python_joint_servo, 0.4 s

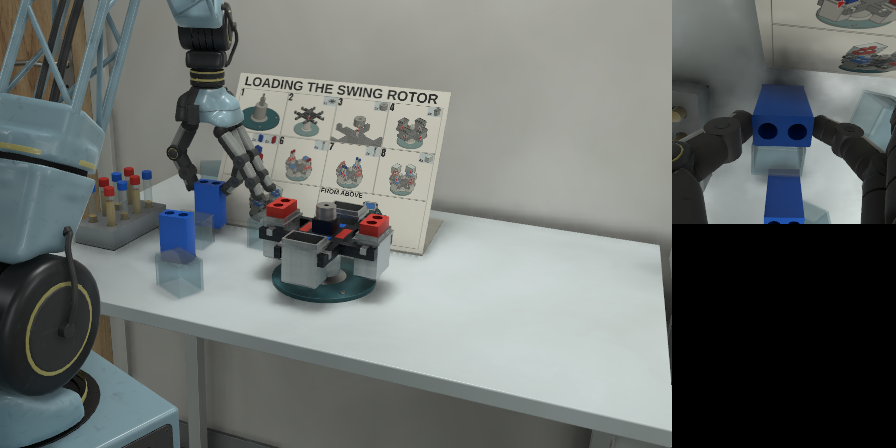R joints -21 26 17 99 -9 56 105, 608 361 95, 0 0 -100, 43 -90 0, 46, tips 0 -37 175, 30 103 174, 0 32 178, -30 105 171. Torso joints 322. Base. Camera -213 -663 514, 70 61 -36, 67 -74 3
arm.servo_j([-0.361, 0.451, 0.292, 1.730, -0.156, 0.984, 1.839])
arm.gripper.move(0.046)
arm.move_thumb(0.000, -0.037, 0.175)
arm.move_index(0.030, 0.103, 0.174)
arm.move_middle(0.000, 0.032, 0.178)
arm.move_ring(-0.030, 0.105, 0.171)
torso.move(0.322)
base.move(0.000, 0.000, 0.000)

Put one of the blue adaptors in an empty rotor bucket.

arm.servo_j([-0.352, 0.407, 0.294, 1.682, -0.135, 1.073, 1.815])
arm.gripper.move(0.032)
arm.move_thumb(0.000, -0.029, 0.174)
arm.move_index(0.030, 0.109, 0.170)
arm.move_middle(0.000, 0.021, 0.175)
arm.move_ring(-0.030, 0.098, 0.176)
